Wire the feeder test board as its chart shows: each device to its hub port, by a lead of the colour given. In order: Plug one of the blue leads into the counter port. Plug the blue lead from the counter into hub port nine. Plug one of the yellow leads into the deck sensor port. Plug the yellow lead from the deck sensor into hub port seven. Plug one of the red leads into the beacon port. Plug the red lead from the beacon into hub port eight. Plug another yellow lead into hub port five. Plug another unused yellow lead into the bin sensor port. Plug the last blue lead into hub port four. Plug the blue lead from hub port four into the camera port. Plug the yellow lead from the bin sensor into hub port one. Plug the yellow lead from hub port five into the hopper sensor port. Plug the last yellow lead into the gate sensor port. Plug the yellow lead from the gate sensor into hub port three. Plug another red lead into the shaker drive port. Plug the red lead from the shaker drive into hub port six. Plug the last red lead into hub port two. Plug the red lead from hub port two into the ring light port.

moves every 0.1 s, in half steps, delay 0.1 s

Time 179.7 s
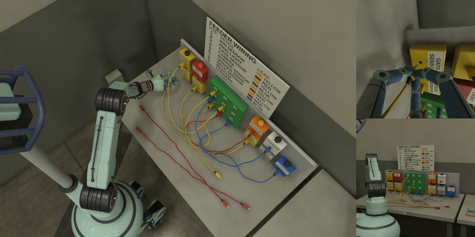C566 R480816446581536546553422467006t500485645i504502641m488507645e425724365

Ri493497496m514486490
R500500500t499508496i498500499m508491495
Rt499508496i503502501m507490495
R502500501t499511494i500500499m510488492
R511498509498502503500t499513493i493497495m513486490
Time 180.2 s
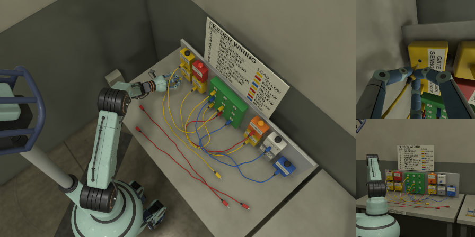C566 R482817445582535546552422467007t500485645i505502642m488508646e426725365

R518498517496502507500t499508496i498500499m508490494
R516498513t499509496i502502502m508489494
R510500507t499511495i500500501m510487493
R507500504t499513494i497498498m512486491
R508500506t499511495m510488493
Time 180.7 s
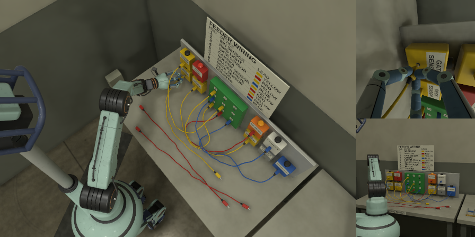C566 R485816448581538544554422468007t500485645i505503642m488508645e427726365

R507500507t499509496i502501501m508489494
R506500506t499511494i500500501m510487492
Rt499513493i497498498m512486490
Rt499514492i493496495m514485489
Rt499516491i492495494m516483487
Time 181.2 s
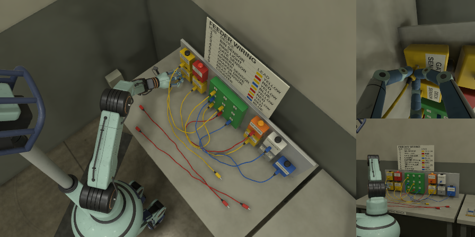C566 R487816449581538544554423468007t500485645i505503642m488508645e428727365

Rt499517490i491494493m518482485
Rt499517490
R505500503t499517490
R508500506t499517491
R511500509
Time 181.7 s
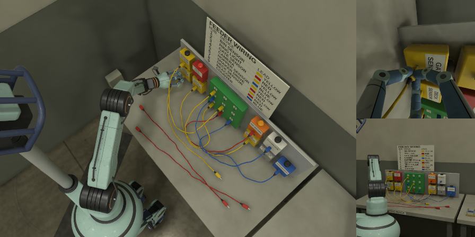C566 R487816449581538544554422468006t500486645i504502641m488508645e428727365

R512500510
R514502512
R514502512500500500500
hold
R508500506t499517491i492495495m518483486
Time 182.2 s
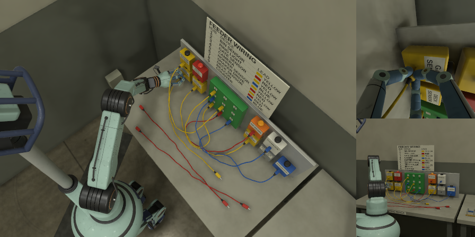C566 R488816451581539544554422468005t500486645i503502640m488507645e429728366

R503500502
R500500500
R497500498
R496500495t499517490
Rt499516491i495497496m515484488
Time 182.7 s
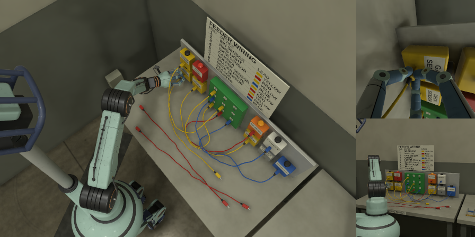C566 R488816450581539544554422468006t500485645i504502641m488507645e429727366

Rt499517490i493496495m517483486
R497498498t499518489i492495494m518482485
Rt499518489
Rt499514493i494496496m515488490
Rt500505498i498499499m505495497
Rt500499500i501500500m499500500
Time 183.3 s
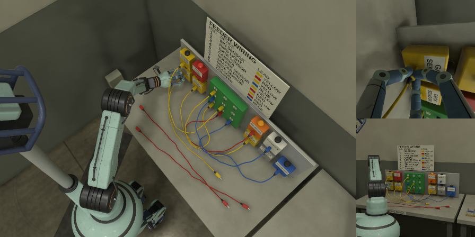C566 R488816450581538544554422468006t500486645i504502641m488508645e429727365

Rt500497500i503502500m497501500
hold
hold
R497500498
R489498491500502500500
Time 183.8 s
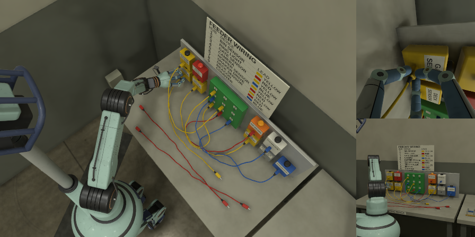C566 R488816450581538544554422468012t500482645i507504641m486509646e428727365

R477494480500504500500t500501500
R467488464502512504500
R461482450504520505500t500502501i505503505m502498501
R459472439506528506500t500502501
R464466431507534507500t500503501i503502504m503498501
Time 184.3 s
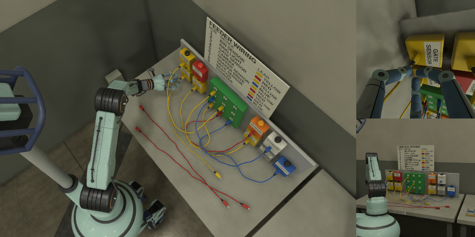C566 R480813441584540536552425461013t500484646i509505644m486509646e424722364

R472458426508538506500t500504500i499499501m504497500
R483456424508538506500t500504500i497498501m504497500
R494454422508538506500t500502499i497498499m504498498
R501452419508538506500t500508496i490494494m511494494
R509454422508538506500t500502499i496498498m503498498
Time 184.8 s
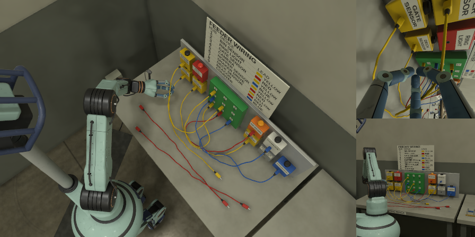C566 R475802420590543511540432439004t500489646i508504646m492505646e419710357

R516458422509538504500t500505498i492496496m507496496
R524462420509538501500t500510495i486493492m513493492
R530464419509538501500i486493490m514492491
R534466417511538502500i487494492m512493493
R534470419511538502500t500498501i500501500m499501501
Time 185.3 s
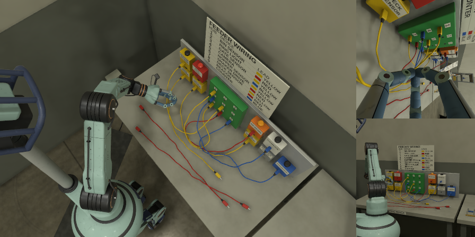C566 R480791397588546485519439423000t500492644i506502644m494503644e421700348

R537474419510538499500t500502499i495498498m504498498
R540480418510536499500t500507497i490495494m509495494
R539486416510536499500t500507497i490495495m509495495
R537492414509538497500t500505497i492496495m508496495
R539502416509538497500t500498502i503502502m497502502
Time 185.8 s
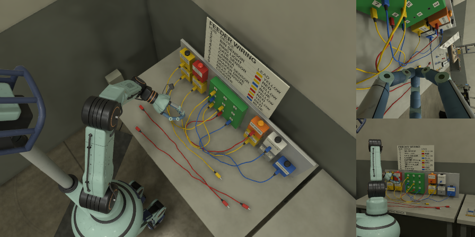C566 R490786374579548462492447415000t500492645i506503645m494503645e427694339

R541508417509536497500
R542516415509536497500t500499501i502502501
R542522415508534496500
R542528415505526496500
R541532412504518498500
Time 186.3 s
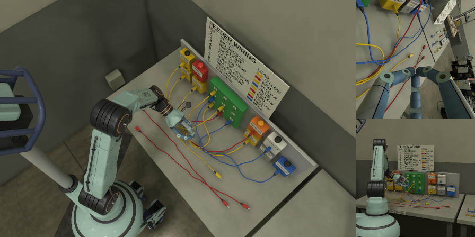C566 R502791348564550441461456419004t500490647i508505646m491505646e437694334

R540538414
R539544416501502498500
R541550417
R540554421
R535556432
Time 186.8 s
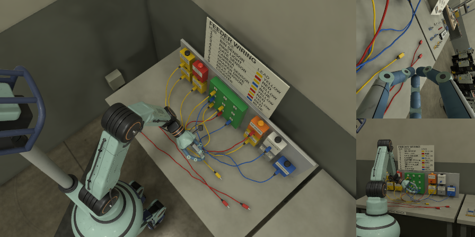C566 R512801327562550439457457421004t500490647i508505646m491505646e444695330

R530552448
R522540464
R514528478
R506512492
R501504498
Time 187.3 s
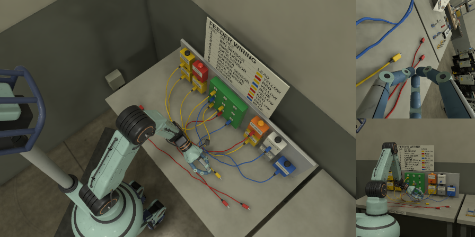C566 R519812316562550440457457421004t500490646i508505646m491505646e454701331

hold
hold
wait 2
R513502502500502500500
R527508503500504500500
R539518502500506500500
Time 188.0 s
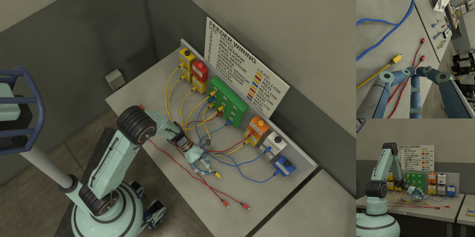C566 R520813316562550439456457421004t500490646i508505646m491505646e455702331

R547528502500508500500
R543538500500508500500
R532546499500508500500
R517540499
R507530500t500494500i506503500m495503500
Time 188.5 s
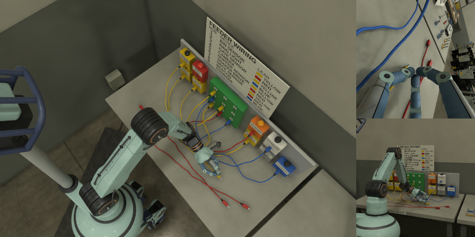C566 R530822316557550434451457425004t500490647i508505646m491505646e464712334

R500518500t500488500i511506500m490506500
R498510499m491506500
R500508500
R500512500
R500514500
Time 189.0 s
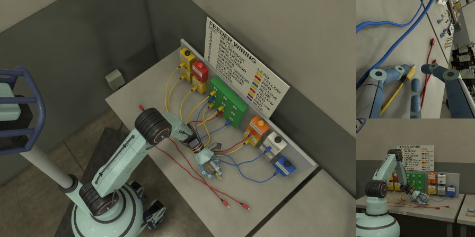C566 R531826316557550435451457424027t500478646i519510646m482511646e467716335

R500512500t500501500i499500500m501500500
R500510500t500504499i495497498m505497498
R500508500t500504500i496498500m504498500
R500506500t500504501m503498501
R500506500t500503499i495498498m504497498
